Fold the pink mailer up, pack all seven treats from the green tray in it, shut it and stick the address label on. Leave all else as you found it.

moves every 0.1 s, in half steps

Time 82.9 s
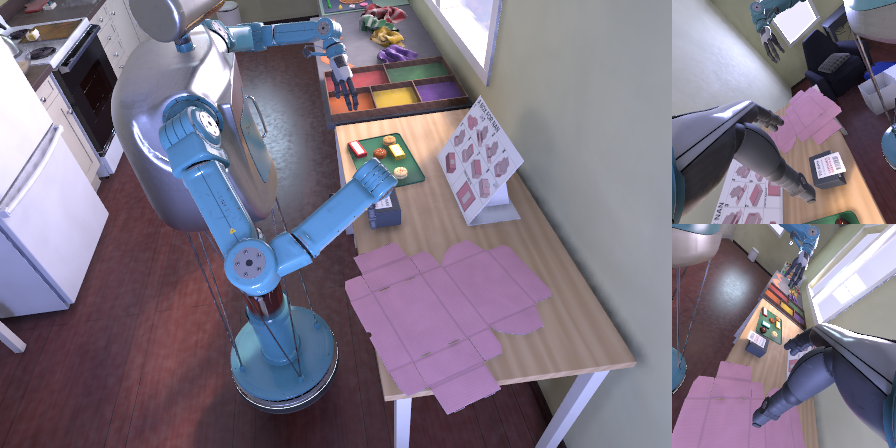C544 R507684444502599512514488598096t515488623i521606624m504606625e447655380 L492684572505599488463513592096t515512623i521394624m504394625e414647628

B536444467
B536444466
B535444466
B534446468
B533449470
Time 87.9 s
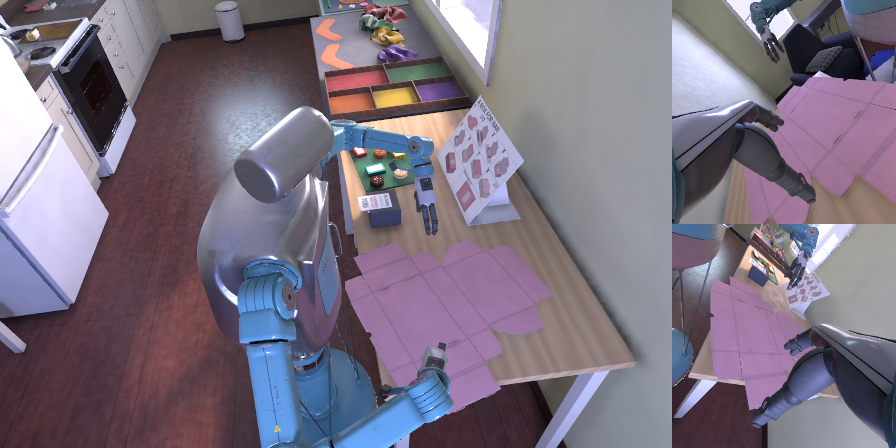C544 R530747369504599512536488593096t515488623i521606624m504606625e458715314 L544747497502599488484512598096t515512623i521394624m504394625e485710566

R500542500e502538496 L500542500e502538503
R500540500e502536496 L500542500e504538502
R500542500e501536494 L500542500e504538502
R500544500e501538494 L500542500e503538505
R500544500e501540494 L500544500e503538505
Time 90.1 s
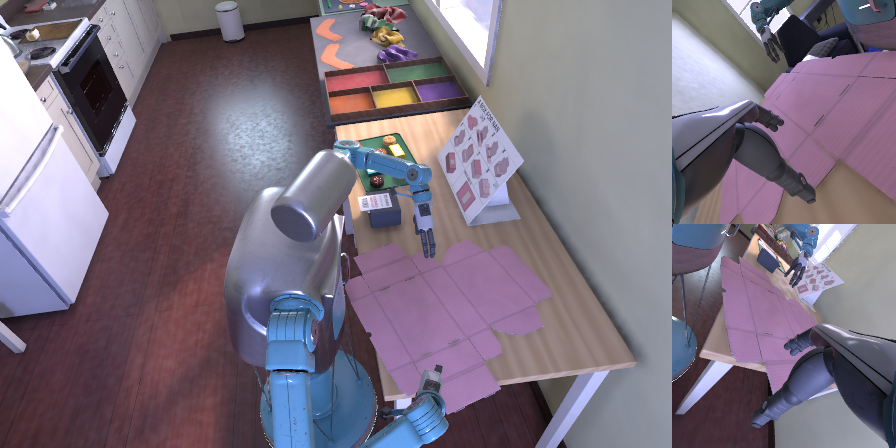C544 R530772369505599511536488593096t515488623i521606624m504606625e459739310 L544772497502599488484513598096t515512623i521394624m504394625e486733570

E613477
E604479
E576484
hold
hold
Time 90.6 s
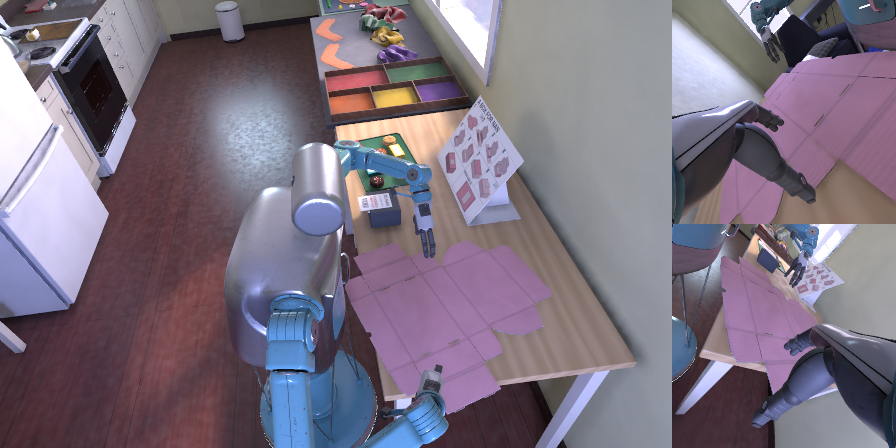C544 R530772369505599511536488593096t515488623i521606624m504606625e459739310 L544772497502599488484513598096t515512623i521394624m504394625e486733570

hold
hold
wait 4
Li498500500m500512501
Li496500500m500543488
Li495500500m501559464
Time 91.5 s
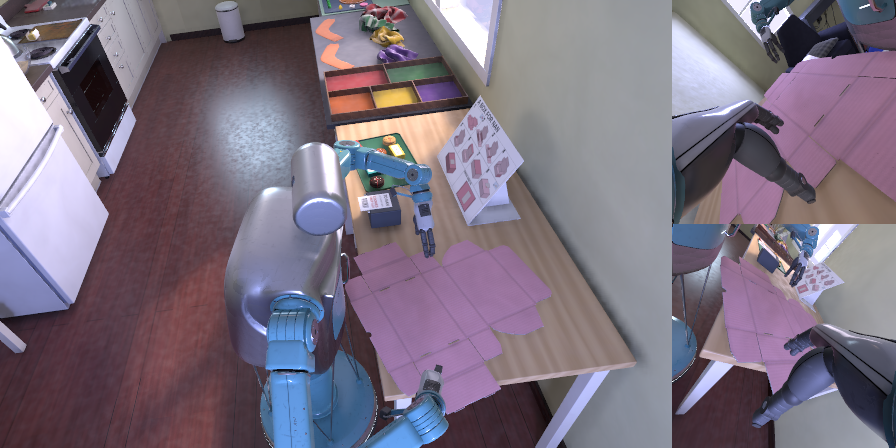C544 R530772369505599511536488593096t515488623i521606624m504606625e459739310 L544772497502599488484513598096t515512623i520394624m504400626e486733570

Lm502546454
Li498500500m502522464
hold
Lm500502493
Lm500501495
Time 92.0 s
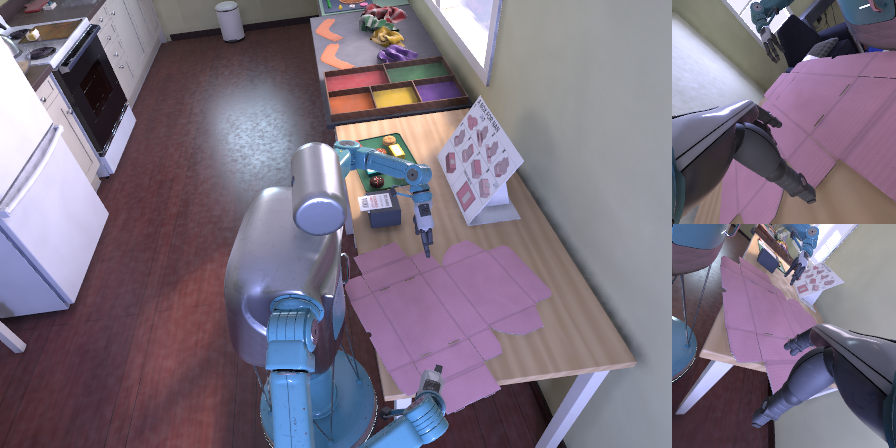C544 R530772369505599511536488593096t515488623i521606624m504606625e459739310 L544772497502599488484513598072t515512623i516395624m506456579e486733570

Lm500500496
Ri498500500m500488501
Ri496500500m500457488
Ri495500500m501441464
Ri496500500m502454454
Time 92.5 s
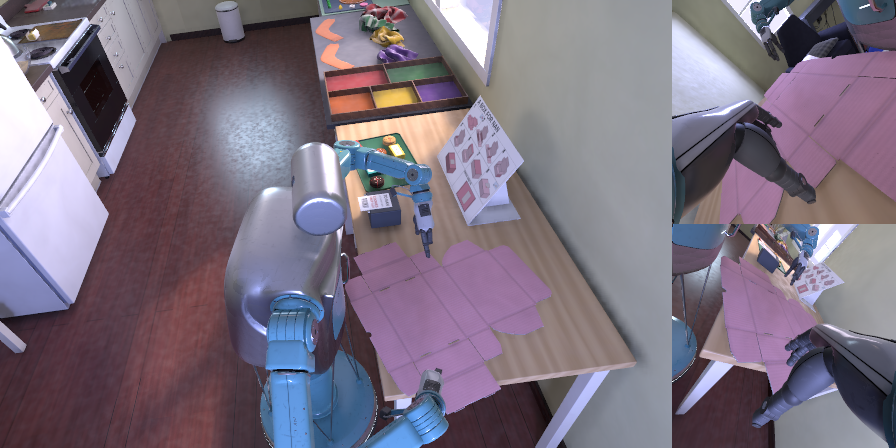C544 R530772369504599511536488593083t515488623i518606624m504566614e459739310 L544772497502599488484513598072t515512623i516395624m506456574e486733570

Rm502478464
hold
Rm500498493
Rm500499495
Rm500500496 Le502492502
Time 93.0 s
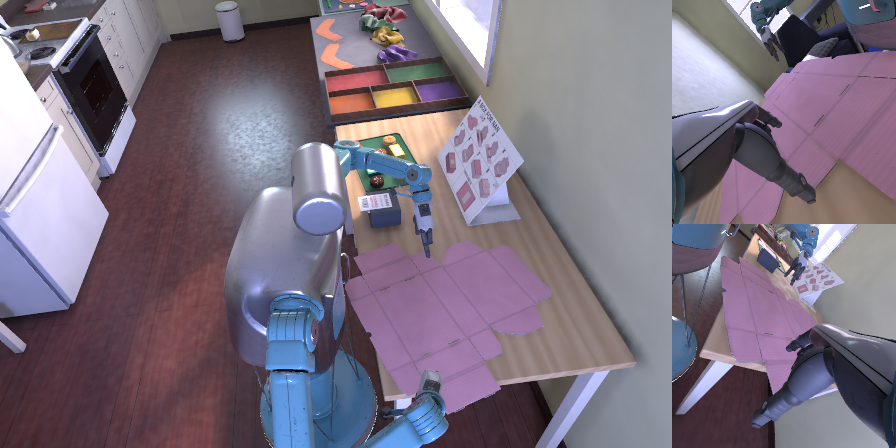C544 R530772369504599511536488593072t515488623i516605624m506544576e459739310 L544772497502599488484513598072t515512623i516395624m506456574e486733570

Le503474506
Le505462509
L500500500e505462509
Le505466507
hold
